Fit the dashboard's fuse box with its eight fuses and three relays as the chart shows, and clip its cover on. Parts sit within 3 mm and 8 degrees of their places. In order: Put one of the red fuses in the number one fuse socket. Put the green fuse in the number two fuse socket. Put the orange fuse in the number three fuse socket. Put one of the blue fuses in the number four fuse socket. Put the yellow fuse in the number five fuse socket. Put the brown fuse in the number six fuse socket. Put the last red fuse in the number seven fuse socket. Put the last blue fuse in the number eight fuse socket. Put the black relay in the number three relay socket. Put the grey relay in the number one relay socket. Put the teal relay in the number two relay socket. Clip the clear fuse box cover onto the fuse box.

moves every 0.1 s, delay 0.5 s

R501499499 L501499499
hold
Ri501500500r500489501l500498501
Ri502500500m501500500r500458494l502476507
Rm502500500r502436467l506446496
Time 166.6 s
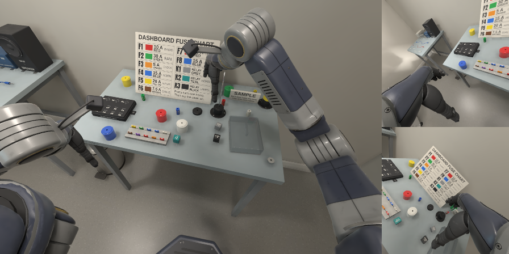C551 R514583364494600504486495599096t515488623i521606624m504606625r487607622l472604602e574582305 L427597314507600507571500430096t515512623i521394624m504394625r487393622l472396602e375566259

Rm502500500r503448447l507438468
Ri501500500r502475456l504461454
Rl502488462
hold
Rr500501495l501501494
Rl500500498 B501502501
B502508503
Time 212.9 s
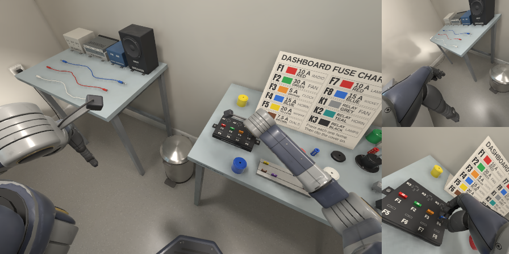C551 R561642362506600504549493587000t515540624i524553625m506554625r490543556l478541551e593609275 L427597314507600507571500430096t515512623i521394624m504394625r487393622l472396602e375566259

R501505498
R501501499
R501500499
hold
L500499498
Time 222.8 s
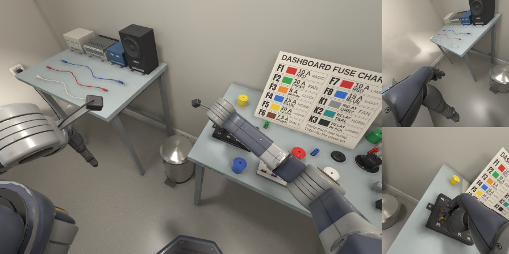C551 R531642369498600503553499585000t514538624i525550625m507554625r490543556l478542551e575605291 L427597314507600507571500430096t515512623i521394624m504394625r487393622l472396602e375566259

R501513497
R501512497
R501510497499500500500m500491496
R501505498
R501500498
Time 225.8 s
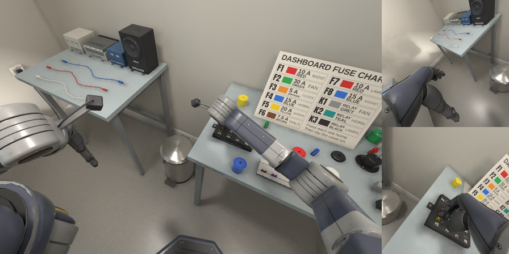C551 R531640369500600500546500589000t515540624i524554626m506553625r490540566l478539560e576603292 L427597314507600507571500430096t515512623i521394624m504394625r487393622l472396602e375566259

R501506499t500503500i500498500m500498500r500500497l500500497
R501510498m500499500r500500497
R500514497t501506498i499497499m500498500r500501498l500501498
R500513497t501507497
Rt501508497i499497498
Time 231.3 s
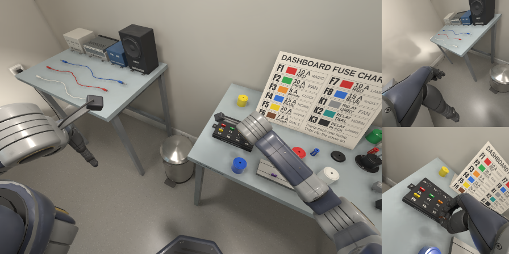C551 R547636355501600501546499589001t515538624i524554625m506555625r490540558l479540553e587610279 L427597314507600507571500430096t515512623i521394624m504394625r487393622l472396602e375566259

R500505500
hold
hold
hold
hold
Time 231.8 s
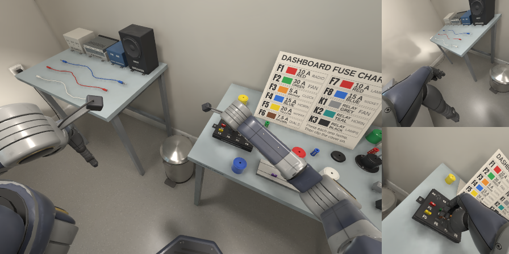C551 R540639364501600501546498589001t515538624i524554625m506555625r490542557l478541551e582608285 L427597314507600507571500430096t515512623i521394624m504394625r487393622l472396602e375566259

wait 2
R500501499497504499500t502514495i498493497m500494497l501500501
R500502499495508498500t502519493i497490496m500491496
R500501499496506499500r499501500
R500502499
R501502499l500500499
R501503498
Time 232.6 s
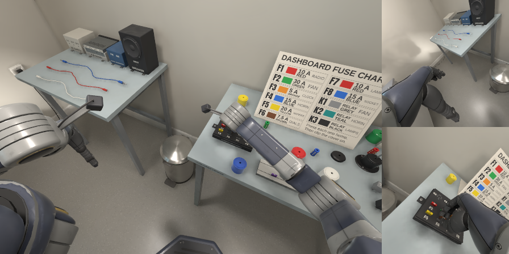C551 R540641364501600501546499589001t515538624i524554625m506555625r490542556l478542551e581608286 L427597314507600507571500430096t515512623i521394624m504394625r487393622l472396602e375567259

R501505498
R500507498
R500510498
R500512497
R500511497
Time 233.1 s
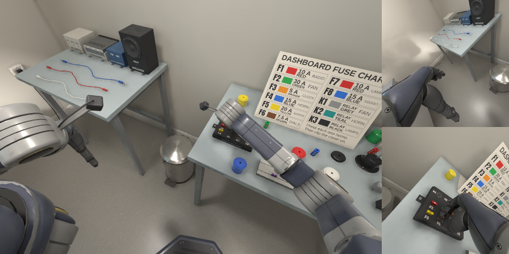C551 R540642364502600496552502585000t515539624i523553625m507554624r490543556l478542551e579607288 L427597314507600507571500430096t515512623i521394624m504394625r487393622l472396602e375567259

hold
R501504498e502498501
R501499498
R501498498
hold
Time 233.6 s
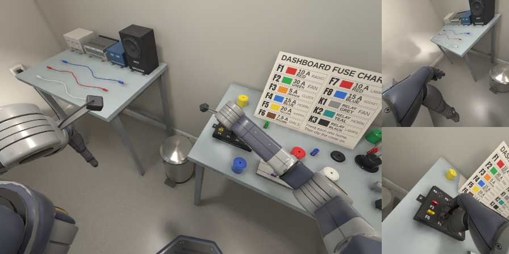C551 R540644365502600497552501585000t514540623i523553625m507554624r489543556l478542551e579608288 L427597314507600507571500430096t515512623i521394624m504394625r487393622l472396602e375567259

hold
hold
Rt502514495i499493497m499493497
R501498499t501505499i500497499m500498499
Rt500499500i500501500m500501500
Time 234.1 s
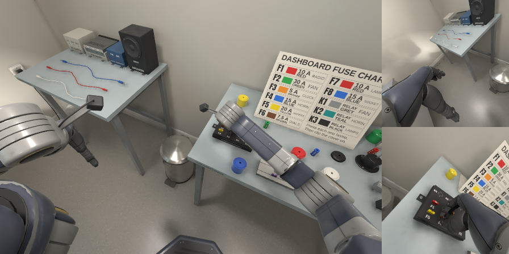C551 R540644364502600496552502585000t515540623i523553625m507555625r489543556l478542551e579607287 L427597314507600507571500430096t515512623i521394624m504394625r487393622l472396602e375566259

Rt500498500i500502500m500502500
R500498499t500497500i500503500m500503500
R501497499501499500500t500497500i500503500m500503500
R501491499502496501500i499503500
R501487499503493503500i500503500m500502500r500498503l500498503
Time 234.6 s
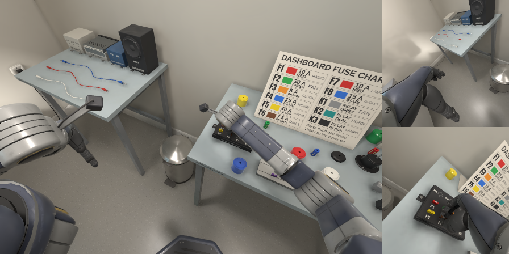C551 R540644364502600496552502585001t515539624i524554625m507555625r489543556l478542551e579607287 L427597314507600507571500430096t515512623i521394624m504394625r487393622l472396602e375567259

R502490499503495502500t500499500i500503500r501497504
Rt500499500m499501500r500498506l501498506
Rt500498500l501500504
R500500499r500500503l501500503
Rt500504500i500497500m500496500r500500504l500499504
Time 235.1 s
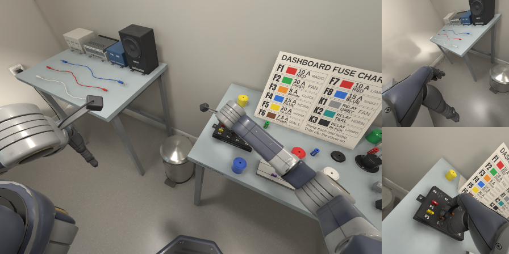C551 R540641364501600498549501587009t515535624i523558625m507559625r489543556l478542551e581607286 L427597314507600507571500430096t515512623i521394624m504394625r487393622l472396602e375567259

Ri500496500m500495500
R501500499i500496500
Rt500504500i500496500m500495500r500500501
Rt500503500i500496500m500495500
R500500499t500503500i500495500m500495500
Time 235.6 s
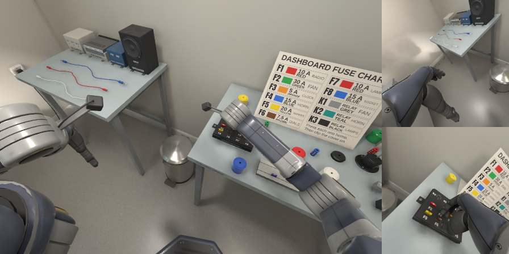C551 R540639364500600500546500589012t515533624i523560625m506560625r490540563l479540557e582607286 L427597314507600507571500430096t515512623i521394624m504394625r487393622l472396602e375567259

Rt500504500i500495500
R501500499t500501500i500499500
R501501499t501507498i499497499m500496498r500500499l501501498
R501503498t502514495i498494497m499493496r500500497l501500497
R500506498t502518493i498492496m499492495l501501497
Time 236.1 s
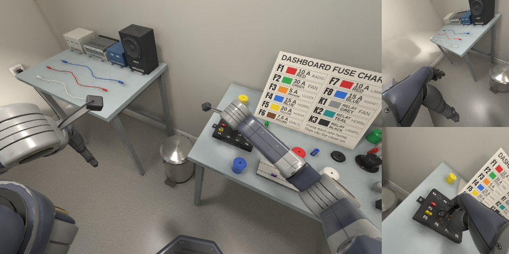C551 R540640364500600500546500589000t515540624i523554625m506552625r490540566l478539560e582607286 L427597314507600507571500430096t515512623i521394624m504394625r487393622l472396602e375567259

R500509498t501508497i499496498m500496498r500500497l501501497
R500513497t500502499i500499500m500499500r500500497
R500512497t501505498i500497499m500498500l500500498
Rr500501498l500500498
Rl500500499
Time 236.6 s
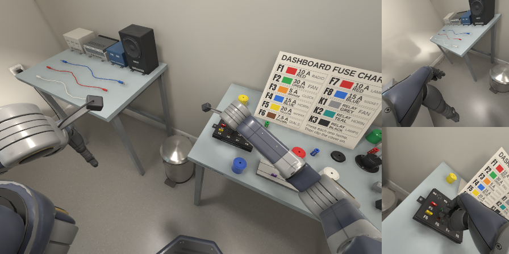C551 R540641364500600500546500589000t515543624i523551625m506549624r490540564l479539558e581608285 L427597314507600507571500430096t515512623i521394624m504394625r487393622l472396602e375567259

Rr500501500
R501509497l500500501
R505500493t500502499i499501500m500503502r500500502l500500502
R511491487t500495500i500507500m501510502l500500503
R521488479t499490501i501510501m500513502r500501503l500500503e517504484
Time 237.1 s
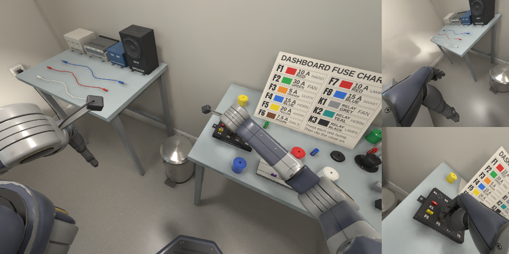C551 R540642365501600501546498589000t515542624i524551625m506548623r490541560l479540554e581609285 L427597314507600507571500430096t515512623i521394624m504394625r487393622l472396602e375567260

R529489471t499489501i501510501m500511501r500500502e522507474
R535493465500499500500t500493501i500506501r500500502l500500502e522512463
R538497462i499502500r500500502e519515456
R539500462r500500502e515515452
R539500463500500500500r500499501l501499501e510513450
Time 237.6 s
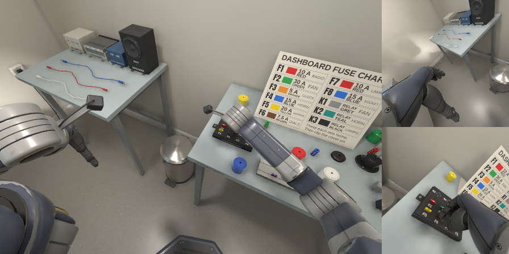C551 R543639361500600500546500589000t515541623i524554625m506554625r490541562l478540557e585610281 L427597314507600507571500430096t515512623i521394624m504394625r487393622l472396602e375566259

R539500463r500499501e506512449
R539500462e501510448
R539500462e497507448
R539500462500500499500e495504449
R539500462e494501450
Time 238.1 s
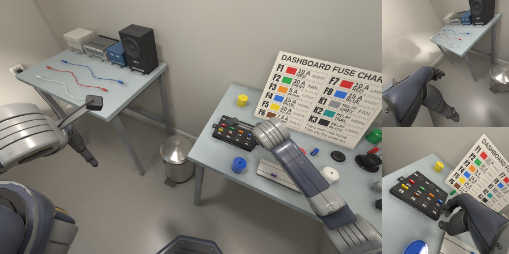C551 R563637342500600501545499589015t515531625i524562626m506562626r490541565l478540559e594617256 L427597314507600507571500430096t515512623i521394624m504394625r487393622l472396602e375566259

R538501464e494497453
R531504471e494494462
R523506478e500491469
R518507482500500500500e525470469
R515512486e546449470
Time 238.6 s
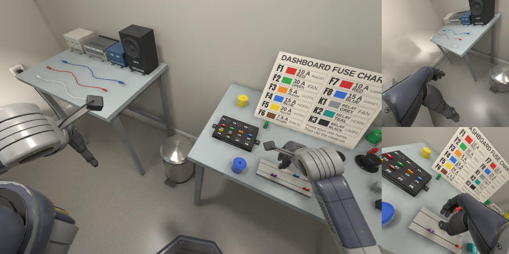C551 R584637322501600502545498589015t515531625i524562626m506562626r490540566l479539560e593621228 L427597314507600507571500430096t515512623i521394624m504394625r487393622l472396602e375567259

R512518488e542448479
R506517493e523468490
R501512497e508487497
R499506499e502497500
hold
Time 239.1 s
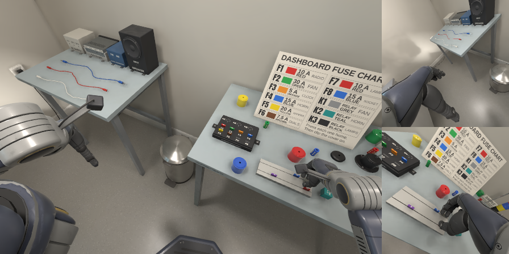C551 R598640310501600502545498589015t515531625i524562626m506562626r490540566l479539560e601608209 L427597314507600507571500430096t515512623i521394624m504394625r487393622l472396602e375567259

hold
hold
hold
hold
hold
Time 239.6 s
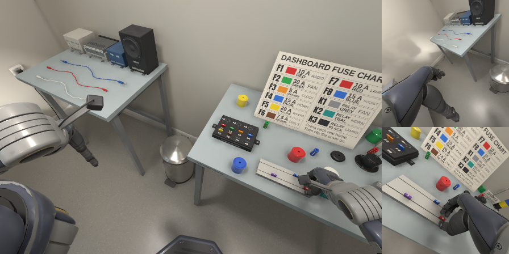C551 R600647307501600502545498589015t515531625i524562626m506562626r490540566l479539560e608599206 L427597314507600507571500430096t515512623i521394624m504394625r487393622l472396602e375566259

R500500500t500506500i500494500m500494500e503496501
R500501500e505494502
Rt500506500i500494500m500494500e504496501
Rt500506500i500493500m500494500
Rt500505500i500494500m500494500
Rt500503499i500497499m500498499
Rt501508496i499497497m500498497r500500498l500500498
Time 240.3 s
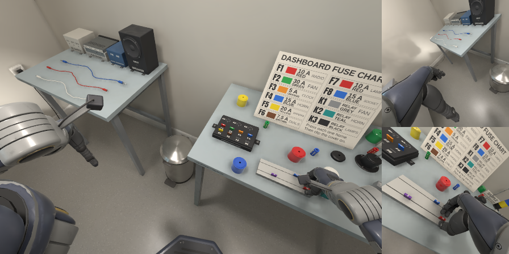C551 R600647308501600502545498589010t515534625i524560626m506560626r490540566l479539560e609598207 L427597314507600507571500430096t515512623i521394624m504394625r487393622l472396602e375567259

R500498499t501513495i498497497m500497497r500500497l500500497
R500490499t501512496i499497498l501500497e508489503
R498482501i499495499m500495498r500500497l501500497e518478508
R491478508t501509497i499494498r500500497e521479520
R484479516l500500498e517491531
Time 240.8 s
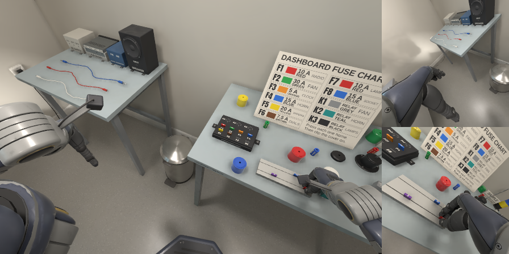C551 R600647308501600502545498589002t515537625i524553626m506554626r490540566l479539560e609597207 L427597314507600507571500430096t515512623i521394624m504394625r487393622l472396602e375566260

R476485525r500500497l500500498
R470491531e502520552
R466496534t501510497m499495498r500501497l500501498
R465499535
R465500535
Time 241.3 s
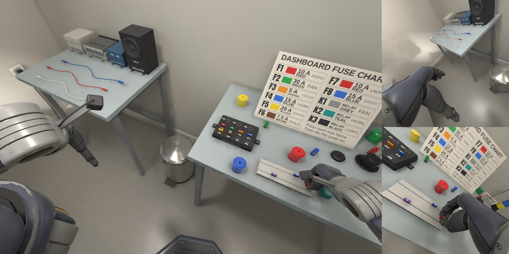C551 R597640310501600502545498589000t515539624i524554625m507555625r490540561l479539555e617590215 L427597314507600507571500430096t515512623i521394624m504394625r487393622l472396602e375566260

R465499535r499501498l500501499
R465499535e486502555
R465499535e483498554
R466500535i499496499r500501499l500501499e480497550
R467500533e477496545
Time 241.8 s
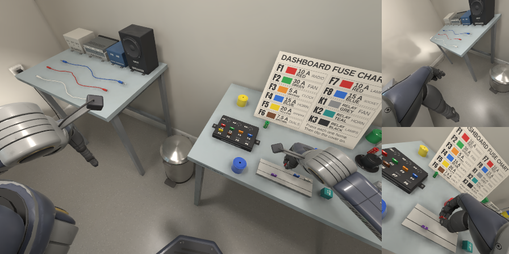C551 R580636328501600501545499589000t515539624i524554625m506554625r491541558l479540553e615599245 L427597314507600507571500430096t515512623i521394624m504394625r487393622l472396602e375566259

R471500529501501500500e478495538
R475501525e479495531
R479503520
R484505515
R491507509
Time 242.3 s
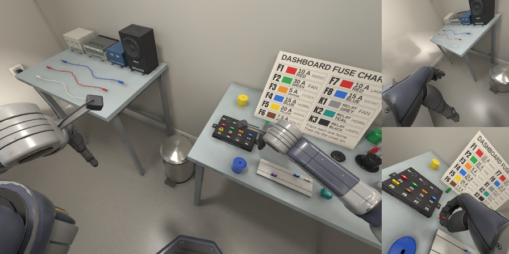C551 R561636347501600501545499589000t515539624i524554626m506554625r490542556l478541551e605599273 L427596314507600507571500430096t515512623i521394624m504394625r487393622l472396602e375566259

R497508504
R500505500
hold
hold
hold
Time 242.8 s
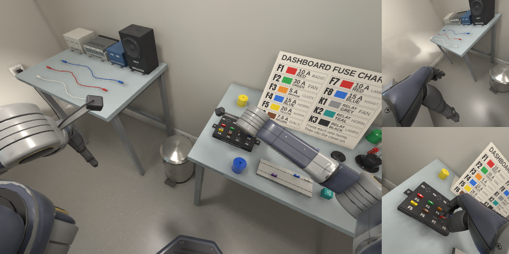C551 R549639359501600501546498589000t515539624i524554626m506554625r490542556l478542551e596598284 L427597314507600507571500430096t515512623i521394624m504394625r487393622l472396602e375567259

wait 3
R500502498502500498500t503516494i498492497m499493496r500501500
R499504498504500496500t503521491i498489495m499490495
R499503498
R499502499501500499500
R500502499
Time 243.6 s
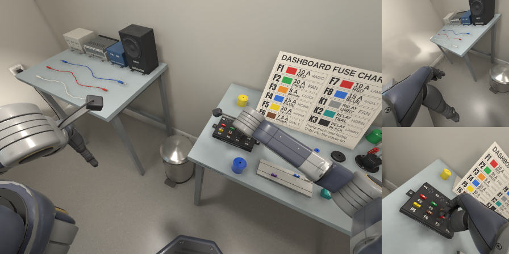C551 R549640360501600502546498589000t515539624i524554626m506554625r490542556l478542551e596598284 L427597314507600507571500430096t515512623i521394624m504394625r487393622l472396602e375567259

R501503499
R501505498
R501508498
R501510498
R501512498
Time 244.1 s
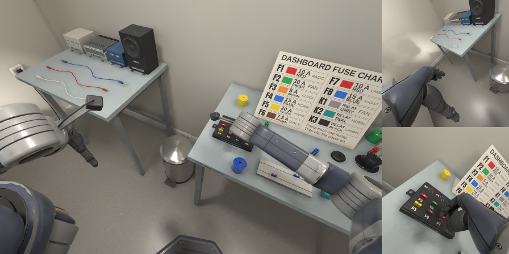C551 R548642360505600505546493589000t516540624i525554625m506554625r490543556l478542551e595599283 L427597314507600507571500430096t515512623i521394624m504394625r487393622l472396602e375567259

R500512498
R500510498
R501505499e501498501
R501501499
R501500499
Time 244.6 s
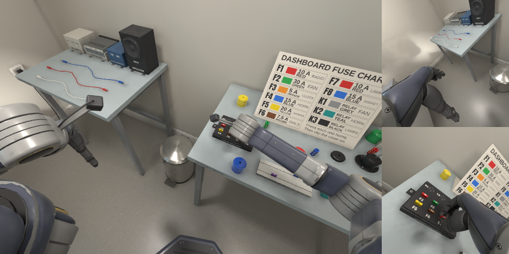C551 R549644360505600506546492588000t516540624i525554625m506554625r490543556l478542551e595601283 L427597314507600507571500430096t515512623i521394624m504394625r487393622l472396602e375567260

hold
hold
R500500499t501510496i498495498m500495497
Rt499500500i500499500m500499500
R500499499t500499500i500502500m500501500
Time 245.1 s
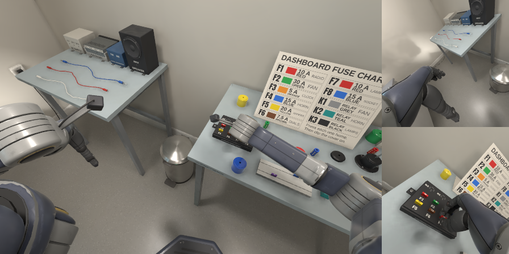C551 R549644360505600505546493589000t516540624i525554625m506554625r490543556l478542551e595600283 L427597314507600507571500430096t515512623i521394624m504394625r487393622l472396602e375567259

Rt500498500i500503500m500503500
R501499499t500497500i500504500m500504500
R501497499t500497500i500504500m500504500
R502491500497500503500
R502486501494500505500t500498500i500502500m500502500r500498503l501498502
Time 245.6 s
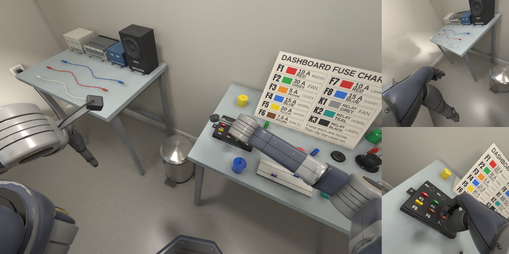C551 R548644360505600505546493588001t515539624i525555625m506555625r490543556l478542551e595600283 L427597314507600507571500430096t515512623i521394624m504394625r487393622l472396602e375567259

R502490501t500498500r500497504l501497503
Ri499501500r500499505l500499504
R500499499r500499503l500499503
Rt500499500
R501499499r500500502l500500502
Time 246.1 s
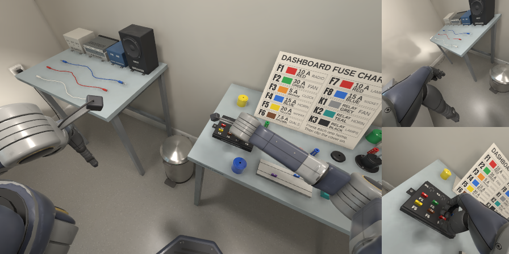C551 R549641360502600502546497589009t515535624i525560625m506560625r490543556l478542551e596598284 L427597314507600507571500430096t515512623i521394624m504394625r487393622l472396602e375567259

Rr500500502l500500502
Rt500504500i500495500m500495500r500500504l501500504
R500500499
Ri500495500m500495500
Rt500504500i500495500m500495500r500500501
Ri500495500m500495500
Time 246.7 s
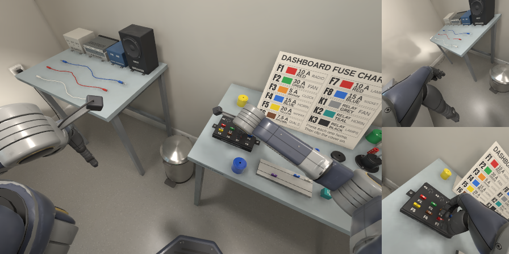C551 R549640360501600500546500589012t515533624i524561625m506561625r490541562l478539556e596598284 L427597314507600507571500430096t515512623i521394624m504394625r487393622l472396602e375567259

Rt500503500i500495500
R501500499t500504501
R501501499t500504500m500499500
R501502499t500503499i499498499m500498499
R500504499t500507497i499496498m500496498r500500499l500500498
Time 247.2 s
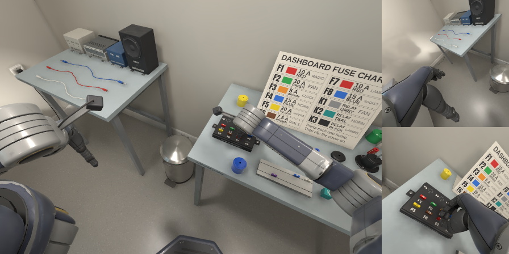C551 R549640360501600500546500589001t515538624i524554626m506554626r490540566l479539560e596598284 L427597314507600507571500430096t515512623i521394624m504394625r487393622l472396602e375567259

R500507498r500500497l500500497
R500511497i499495499m500495499
R500513497t501512495i498492497m499493497r500500497l501500497
Rt501509497i499494498m499494498r500500497
Rt501507498i499496499m499496499l500501498
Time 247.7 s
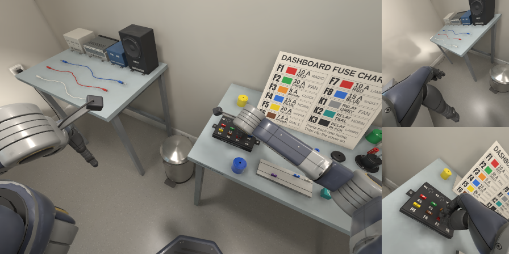C551 R549641360501600500546500589000t515541625i524551626m506551625r490540566l479539560e595598284 L427597314507600507571500430096t515512623i521394624m504394625r487393622l472396602e375567259

Rt502509497r500501498
Rt502510497i499498499m500496499
R502505494t502508497i499498499m500498499e504499498
R507495490t501501499i501506501m500504500r500500502l500500502
R517489483t500493500i501510500m500510500r499500504l500500503
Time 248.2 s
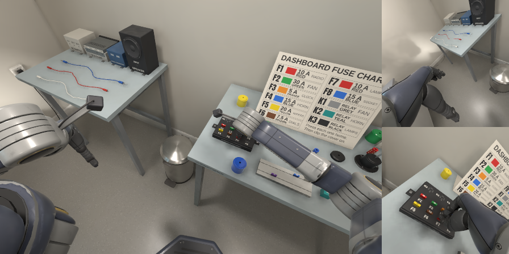C551 R549642361501600501546498589000t514540624i523546624m506549624r490540561l479539555e596599284 L427597314507600507571500430096t515512623i521394624m504394625r487393622l472396602e375567260

R528487474t500490501i501511501m500512501l500500503
R535491467i500510500m500510501e527503462
R540496464500499500500r500500502l500500502e527502454
R542499464500499500500t500498500e524502449
R542500464i499501500e520501446
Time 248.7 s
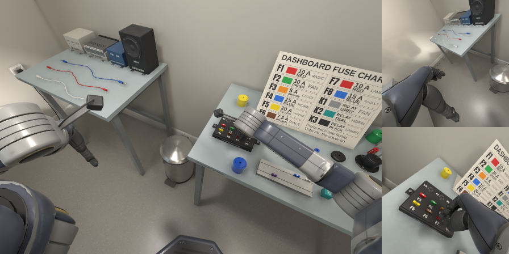C551 R551640358501600500546500589000t515541624i524551625m506551625r491541561l479540556e599598280 L427597314507600507571500430096t515512623i521394624m504394625r487393622l472396602e375566259

R542500463500500500500r500499501l501499501e516499444
R541500463e512496443
R539503466e507494445
R535507470500500499500e502494450
R527511476e499496460
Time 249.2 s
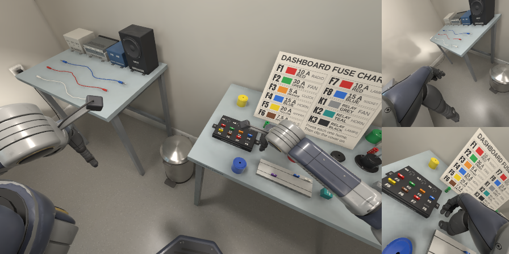C551 R571638340500600501545499589015t515532624i524562625m506563625r490541565l478540559e612600255 L427597314507600507571500430096t515512623i521394624m504394625r487393622l472396602e375567259

R518516483
R510518491
R504515496
R501510498
hold
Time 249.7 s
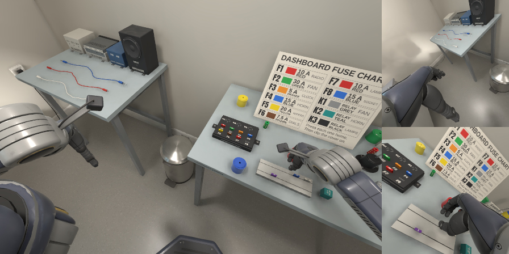C551 R592640323501600501545498589016t515532624i523563625m506563625r490540566l479539560e615598227 L427597314507600507571500430096t515512623i521394624m504394625r487393622l472396602e375567259

hold
hold
hold
hold
hold
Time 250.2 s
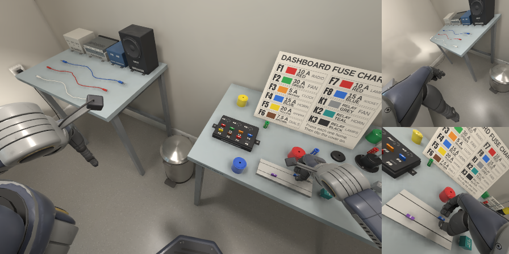C551 R596647319501600501545499589016t515532624i523563625m506563625r490540566l479539560e613599222 L427597314507600507571500430096t515512623i521394624m504394625r487393622l472396602e375566259

hold
R500500500t500505500i500495500m500495500
R499501500
R499501500t500505500i500494500m500495500
Rt500505500i500494500m500494500
Rt500504500i500494500m500495500
Rt500505500i500494500m500494500
Rt500504499i500498499m500498499
R500498499t501509497i499497498m500497498r500500498l500500498
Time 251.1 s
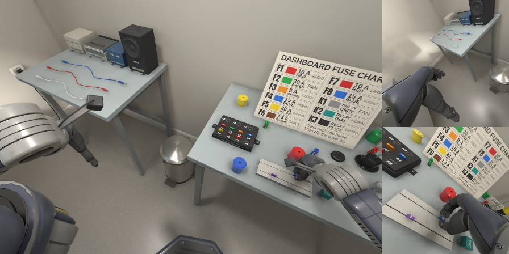C551 R596647320501600501545498589008t515536624i523558626m506558626r490540566l479539560e613600222 L427597314507600507571500430096t515512623i521394624m504394625r487393622l472396602e375567259

R499490500t501512495i498495497m500496497r500500497l501500497
R497481502i499498497
R491477508i500498498r500500497l501501497
R483479515r500500497e507497530
R474485523t502509497i499496498l500500498e504500542
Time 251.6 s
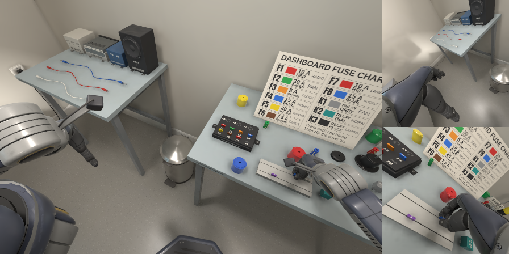C551 R596647320501600501545499589002t515537625i524553627m506554626r490540566l479539560e613600222 L427597314507600507571500430096t515512623i521394624m504394625r487393622l472396602e375567259

R468491530r500500497l500500498e499504551
R464496533e494505555
R463499534i499495498r500501497l500501498e489504554
R464500533e486501551
R465500532e483499548
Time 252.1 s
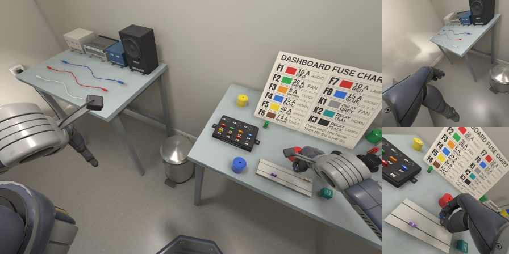C551 R590638325501600501545498589000t515539624i524554626m507555626r490540561l479540555e616598235 L427597314507600507571500430096t515512623i521394624m504394625r487393622l472396602e375566260

R469500529m499495497r500501498l500501498e482498542
R473501525e483498534
R478504520e485499525
R483505515t501509497m500496498r500502499e488500518
R490507508e492501509
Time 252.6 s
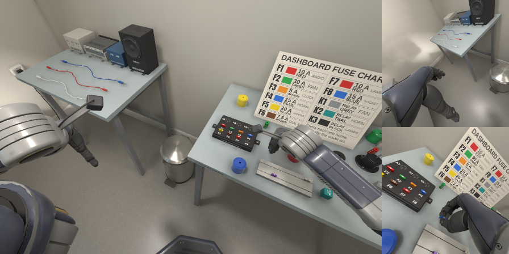C551 R571637343501600501545499589000t516539624i524554625m507555626r490541558l478540553e610599264 L427597314507600507571500430096t515512623i521394624m504394625r487393622l472396602e375566259

R496508503e496503502
Re499502499
R501501499
hold
hold
